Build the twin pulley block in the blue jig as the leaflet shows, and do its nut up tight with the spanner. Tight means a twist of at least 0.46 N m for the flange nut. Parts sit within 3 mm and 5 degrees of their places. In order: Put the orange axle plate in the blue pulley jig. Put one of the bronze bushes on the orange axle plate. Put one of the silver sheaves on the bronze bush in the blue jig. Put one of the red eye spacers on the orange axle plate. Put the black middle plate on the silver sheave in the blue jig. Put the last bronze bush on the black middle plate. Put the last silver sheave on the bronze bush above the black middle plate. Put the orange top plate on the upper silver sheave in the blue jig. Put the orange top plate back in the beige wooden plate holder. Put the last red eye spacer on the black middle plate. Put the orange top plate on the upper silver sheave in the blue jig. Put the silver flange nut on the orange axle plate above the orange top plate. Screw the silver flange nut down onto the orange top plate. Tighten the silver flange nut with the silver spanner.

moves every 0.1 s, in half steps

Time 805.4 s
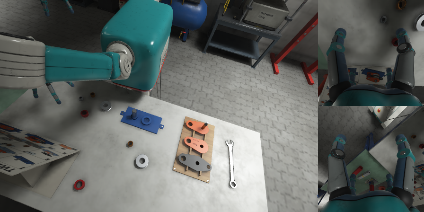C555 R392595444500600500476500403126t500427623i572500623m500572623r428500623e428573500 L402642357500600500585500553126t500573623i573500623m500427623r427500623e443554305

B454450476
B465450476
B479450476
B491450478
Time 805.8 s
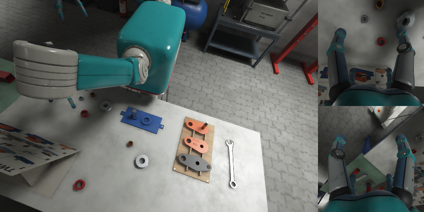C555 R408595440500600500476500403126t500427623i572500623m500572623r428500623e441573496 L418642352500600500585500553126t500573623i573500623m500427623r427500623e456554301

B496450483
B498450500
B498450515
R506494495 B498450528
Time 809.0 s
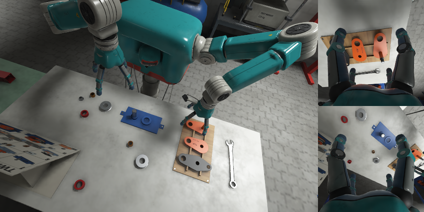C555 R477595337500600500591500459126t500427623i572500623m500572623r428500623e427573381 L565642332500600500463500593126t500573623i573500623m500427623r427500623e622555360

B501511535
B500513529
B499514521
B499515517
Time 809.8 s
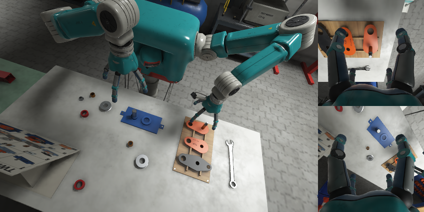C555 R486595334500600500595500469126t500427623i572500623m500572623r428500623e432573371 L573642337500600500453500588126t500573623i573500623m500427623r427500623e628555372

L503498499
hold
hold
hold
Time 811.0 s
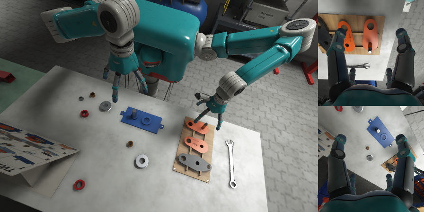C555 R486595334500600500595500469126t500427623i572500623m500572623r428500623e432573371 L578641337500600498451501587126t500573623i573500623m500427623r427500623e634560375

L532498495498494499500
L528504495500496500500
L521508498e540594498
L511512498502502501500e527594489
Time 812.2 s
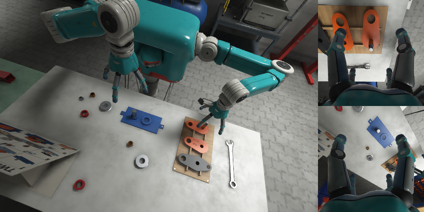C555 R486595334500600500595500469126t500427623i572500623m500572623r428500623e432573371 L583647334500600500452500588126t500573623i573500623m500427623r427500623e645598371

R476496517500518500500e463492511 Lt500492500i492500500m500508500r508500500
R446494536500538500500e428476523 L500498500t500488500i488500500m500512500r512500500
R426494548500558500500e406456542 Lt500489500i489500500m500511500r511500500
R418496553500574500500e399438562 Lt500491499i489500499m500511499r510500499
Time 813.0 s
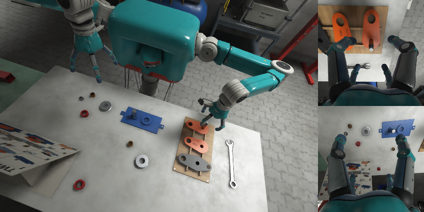C555 R455595353500600500535500406126t500427623i572500623m500572623r428500623e399558392 L583647334500600500452500588089t500554623i548500623m500452623r452500623e645598370

R414504558502534501500e428504569 Lt500492500i488500500m500512500r512500500
R415508560 Lt500491500i488500500m500512500r512500500
R416516559 L502496501t500491500i488500500m500512500r512500500
R417524554 Lt500492500i489500500m500511500r511500500
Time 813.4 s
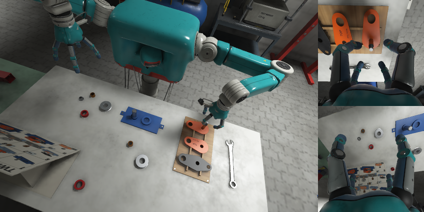C555 R436599365500600500525500403126t500427623i572500623m500572623r428500623e382561408 L583647334500600500452500588065t500544623i534500623m500466623r465500623e645598371

R421536552 Lt500488500i495500500m500505500r505500500
R427552549 Lt500488500i496500500m500504500r504500500
R437566542 Li499500500m500501500r501500500
R445576535 Lt500491497i482500494m500518494r518500494
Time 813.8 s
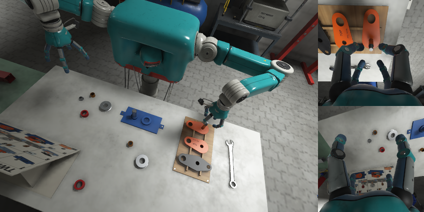C555 R420612375500600500526500403126t500427623i572500623m500572623r428500623e371568425 L583647334500600500452500588047t500531623i529500623m500471623r470500623e645598371

R457584527 Lt500497500i499500500m500501500r502500500
R469590520 Lt500490498i487500496m500513496r513500496
R480592511 Lt500500501i507500502m500493502r493500502
R488590506
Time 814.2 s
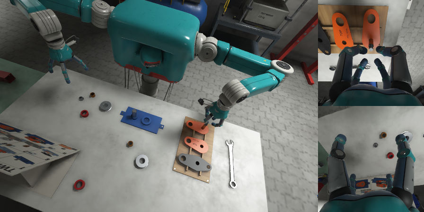C555 R414633378500600500526500403126t500427623i572500623m500572623r428500623e367576433 L583647334500600500452500588034t500525622i522500621m500478621r478500621e645598371

R496574502
R501554503
R503526502
hold
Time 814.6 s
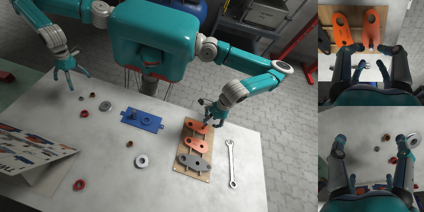C555 R414643378500600500526500403126t500427623i572500623m500572623r428500623e366581432 L583647334500600500452500588043t500528623i528500623m500472623r472500623e645598371

hold
R499496502
L499498502
L496508502
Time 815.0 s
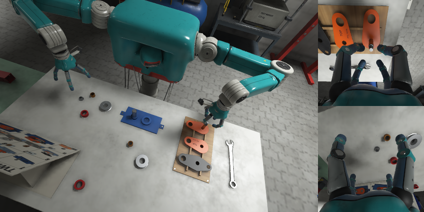C555 R414643379500600500526500403126t500427623i572500623m500572623r428500623e366581433 L582648334500600500452500588043t500528623i528500623m500472623r472500623e645598370

L493520503500502500500
L496534502
L498542503
L501540503
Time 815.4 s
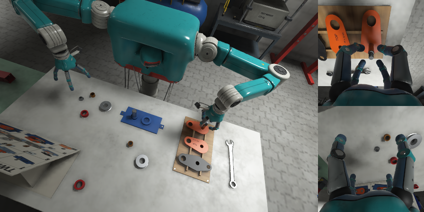C555 R414643379500600500526500403126t500427623i572500623m500572623r428500623e366581433 L582656334500600500453500588043t500528623i528500623m500472623r472500623e645603370

L501534503
L500524500
L500516500
L500508500
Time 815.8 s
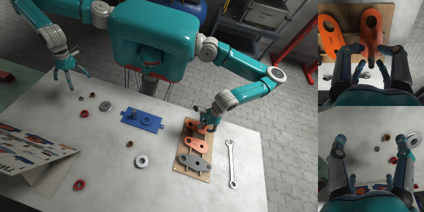C555 R414643379500600500526500403126t500427623i572500623m500572623r428500623e366581433 L582662334500600500453500588043t500528623i528500623m500472623r472500623e645607370

hold
hold
hold
Lt500496500i496500500m500504500r504500500
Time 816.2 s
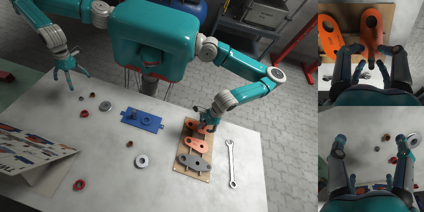C555 R414643379500600500526500403126t500427623i572500623m500572623r428500623e366581433 L582662334500600500453500588043t500528623i528500623m500472623r472500623e645607370

hold
Lt500496500i496500500m500504500r504500500
Lt500496500i496500500m500504500r504500500
Lt500496500i496500500m500504500r504500500
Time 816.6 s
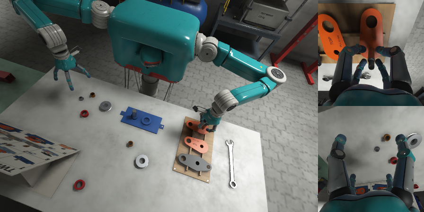C555 R414643379500600500526500403126t500427623i572500623m500572623r428500623e366581433 L582662334500600500453500588033t500523623i523500623m500477623r477500623e645607370

Lt500496500i496500500m500504500r504500500
Lt500496500i496500500m500504500r504500500
Lt500496500i496500500m500504500r504500500
Lt500496500i495500500m500505500r505500500
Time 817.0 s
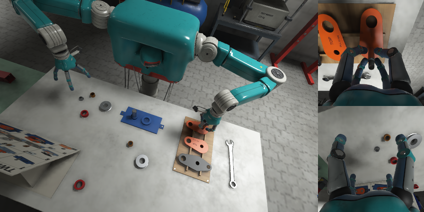C555 R414643379500600500526500403126t500427623i572500623m500572623r428500623e366581433 L582662334500600500453500588025t500518623i520500623m500480623r480500623e645607370

Lt500496500i495500500m500505500r505500500
Lt500496500i495500500m500505500r505500500
Lt500496500i495500500m500505500r505500500
Lt500496500i495500500m500505500r505500500
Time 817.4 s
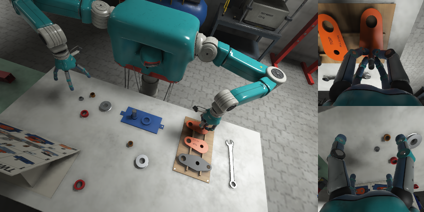C555 R414643379500600500526500403126t500427623i572500623m500572623r428500623e366581433 L582662334500600500453500588014t500513623i514500623m500486623r485500624e645607370

Lt500496500i495500500m500501500r500500499
Lt500501500i495500500r499500499
Lt500493496i489500494m500513494r513500494
Lt500480486i472500479m500531478r532500479
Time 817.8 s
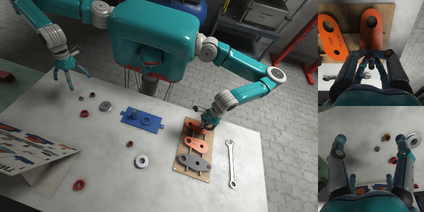C555 R414643379500600500526500403126t500427623i572500623m500572623r428500623e366581433 L582662334500600500453500588011t500512623i510500623m500487623r486500623e645607370

Lt500474480i466500468m500537468r539500468
Lt500475482i467500470m500536469r537500469
Lt500477483
Li468500472
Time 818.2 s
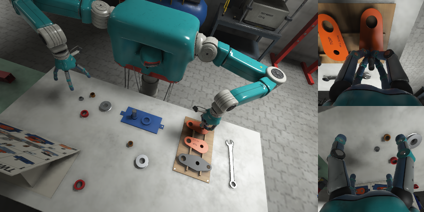C555 R414643379500600500526500403126t500427623i572500623m500572623r428500623e366581433 L582662334500600500453500588009t500510621i509500622m500488623r487500623e645607370

hold
hold
L500474500
L500448500
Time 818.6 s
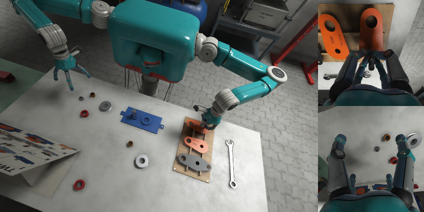C555 R414643379500600500526500403126t500427623i572500623m500572623r428500623e366581433 L582659334500600500453500588009t500510621i509500622m500488623r487500623e645606370

L494424501
L483412503t500476482i466500469m499537466r538500466
L458416505t500473478i464500463m499540460r541500460
L434432508t500471475i461500458m499542455r543500455
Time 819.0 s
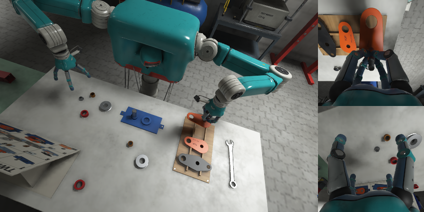C555 R414643379500600500526500403126t500427623i572500623m500572623r428500623e366581433 L575642335500600500453500588008t500510621i509500622m500488623r487500623e642601365

L413456510t500470473i461500454m499543451r544500451e441514413
L403476514i461500455m499543451e429494412
L402488515501502503500r544500452e425486422
L403494514e422484430
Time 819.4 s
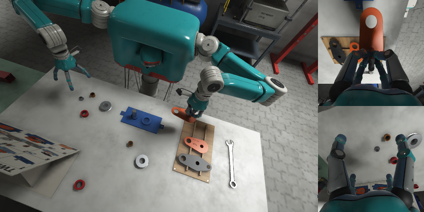C555 R414643379500600500526500403126t500427623i572500623m500572623r428500623e366581433 L554638337499600500454500589008t500509621i508500621m500488623r487500623e627601346

R502496501 L403494511e413484433
L398494510e400490437
L397494512e399486445
L400492511t499471475i461499456m499543451e404480456
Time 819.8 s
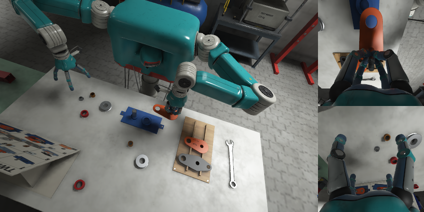C555 R414643378500600500526500403126t500427623i572500623m500572623r428500623e366581433 L532638339499600500454500589008t500509621i508500621m500488623r487500623e606598332

L402492513e398490464
L403496514e400502473
L412508515501500503500i461499456m499543450r544499451e412508483
L426522512i461499456m499543450r544499451e426518491
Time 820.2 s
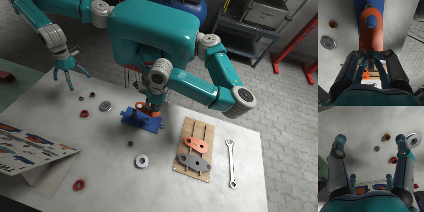C555 R414643378500600500526500403126t500427623i572500623m500572623r428500623e366580433 L511640342499600501454499589008t500509621i508500621m500488623r487500623e584597325

L456536508t499471475i461499456m499543450r544499451e456526497
L482536505t499471475i461499456m499543450r544499451
L496520502t499471475i461499456m498543450r544499451
L502506501t499471475i461499456m498543450r544499451
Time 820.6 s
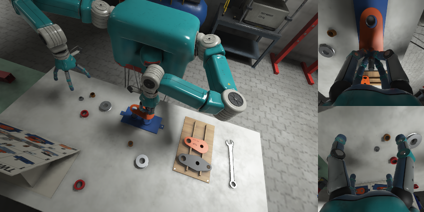C555 R414643378500600500526500403126t500427623i572500623m500572623r428500623e366581433 L507647342498600501454499589008t500509621i508500621m500488623r487500623e578602325

L500496500t499471475i461499456m498543450r544499451
Lt499471475i461499457m498543450r544499451
Lt499471476i461499457m498543450r544499451
Lt499471476i461499457m498543450r544499451
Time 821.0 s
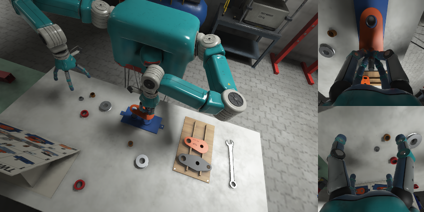C555 R414643378500600500526500403126t500427623i572500623m500572623r428500623e366581433 L507647342498600500454499589008t500509621i508500621m500488623r487500623e578602325

Lt499471475i461499456m498543449r544499450
Lt499471475i461499457m498543449r544499450
L502496501t499471475i461499457m498543449r544499450
L499500502499500494500t499471476i461499457m498543449r544499450
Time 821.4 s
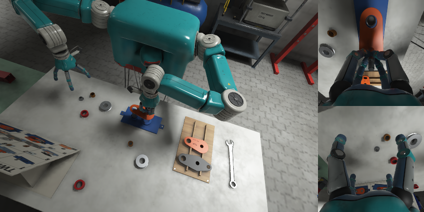C555 R414643378500600500526500403126t500427623i572500623m500572623r428500623e366581433 L507647342499600500454499589008t500509621i508500621m500488623r487500623e578602325

L496504502497498491500t499472476i461499457m498543449r544499450
L496504502497498491500t499472476i462499458m498543449r544499450
L501504503t499472476i462499458m498543449r544499450
L503504502t499472476i462499458m498543449r544499450
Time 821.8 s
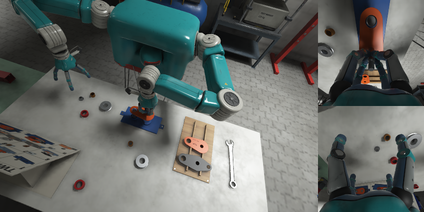C555 R414643378500600500526500403126t500427623i572500623m500572623r428500623e366581433 L507649342504600499453503588008t500509621i509500621m500488623r487500623e574602325

L503506502t499472476i462499458m498543448r544499449
L502506501t499472476i462499458m498543448r544499449
L502506501t499472476i462499458m498543448r544499449
L502506501t499472476i462498458m498543449r544499449
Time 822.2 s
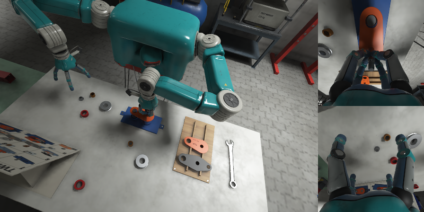C555 R414643379500600500526500403126t500427623i572500623m500572623r428500623e366581433 L507651342504600499453503588008t500509621i508500621m500488623r487500623e575604325

L501508503t499472476i462498458m498543448r544499449
L499508502t499472477i462498459m498543448r544499449
L499508502t499472477i462498459m498543448r544499449
L501506503t499472477i462498459m498543449r544499449
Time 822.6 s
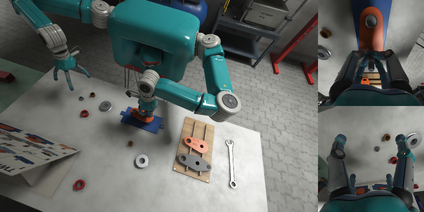C555 R414643378500600500526500403126t500427623i572500623m500572623r428500623e366581433 L507654342504600499453503588008t500509621i508500621m500488623r487500623e575605325

L501506503t499472477i462498459m498543449r544499449
L502506501t499472477i462498459m498543448r544499449
L502506501t499472477i462498459m498543448r544499449
L501506503t499472477i462498460m498543448r544499449
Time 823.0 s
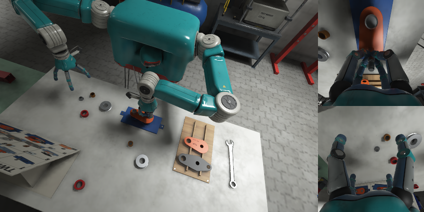C555 R414643378500600500526500403126t500427623i572500623m500572623r428500623e366581433 L507656342504600499453503588008t500509621i508500621m500488623r487500623e575607325

L501508503t499472477i462498460m498543448r544499449
L499508502t499473477i462498460m498543448r544499449
L499506502t498473477i462498460m498543448r544499449
L499506502t498473477i462498460m498543448r544499449
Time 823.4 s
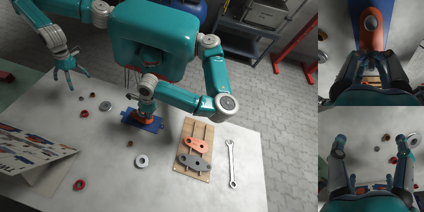C555 R414643378500600500526500403126t500427623i572500623m500572623r428500623e366581433 L507659342504600499453503588008t500509621i508500621m500488623r487500623e575608325

L500506500t498473478i462498460m498543448r544498449
L502506501t498473478i463498461m498543448r544498449
L501506503t498473478i463498461m498543448r544498449
L501506503t498473478i463498461m498543448r544498449
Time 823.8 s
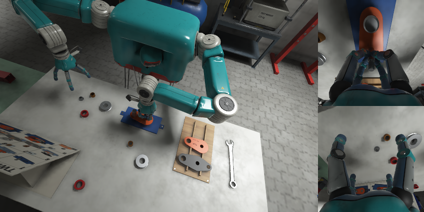C555 R414643378500600500526500403126t500427623i572500623m500572623r428500623e366581433 L507661342504600499453503588008t500509621i508500621m500488623r487500623e575609325

L500506500t498473478i463498461m498543448r544498449
L500504500t498473478i463498461m498543448r544498449
Lt498473478i463498461m498543447r544498448
Lt498473478i463498461m498543448r544498449
Lt498473478i463498461m497543448r544498449
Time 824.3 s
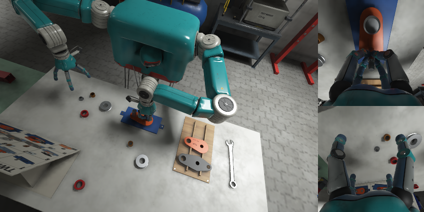C555 R414643379500600500526500403126t500427623i572500623m500572623r428500623e366581433 L507662342504600499453503588008t500509621i508500621m500488623r487500623e575610326

Lt498474480i464499464m498543450r543499452
Lt499486492i479498486m498527482r527498482
L502494501t500501500i499500500m500501500r501500500
L502482501t500501500i501500500m500499500r499500500
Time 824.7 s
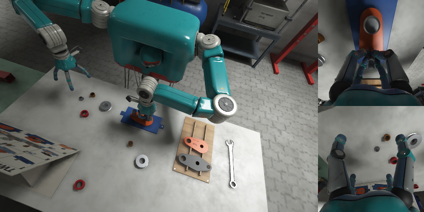C555 R414643379500600500526500403126t500427623i572500623m500572623r428500623e366581433 L507662342504600499453503588011t500511622i510500623m500486624r485500624e575610326

L502464501t500502499i502500499m500498499r498500499
L500440500t500503499i502500499m500497499r497500499
L498422499t500509500i510500499m500491499r492500499
L489422480t500516501i518500501m500485500r486500500
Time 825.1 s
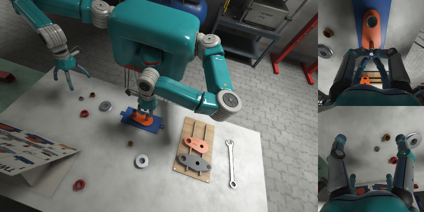C555 R414643379500600500526500403126t500427623i572500623m500572623r428500623e366581433 L506649341504600499453503588023t500517622i515500622m500481623r481500623e574604325

L477434453502498501500
L465458430501498503500t500509501
L460480417499498504500t500504501
L456500412499496504500
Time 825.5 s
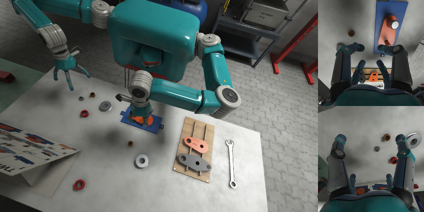C555 R414643379500600500526500403126t500427623i572500623m500572623r428500623e366581433 L498642325502600500451501587045t500529623i529500623m500471623r471500623e570598324

L460520414
L468542427499498502500
L476566447
L485572468499500502500
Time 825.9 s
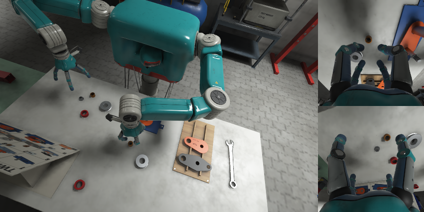C555 R414643378500600500526500403126t500427623i572500623m500572623r428500623e366581433 L492654310501600500450500587046t500529623i529500623m500470623r470500623e563602325

L494558488
L498534499499500502500
L499512502
hold
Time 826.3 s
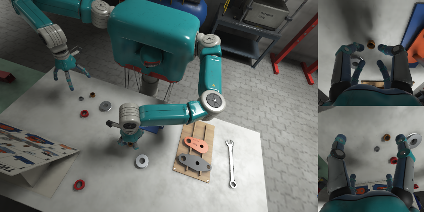C555 R414643379500600500526500403126t500427623i572500623m500572623r428500623e366581433 L491660309500600500450500587046t500529623i529500623m500470623r470500623e562607326

hold
hold
L492518504
L487538505
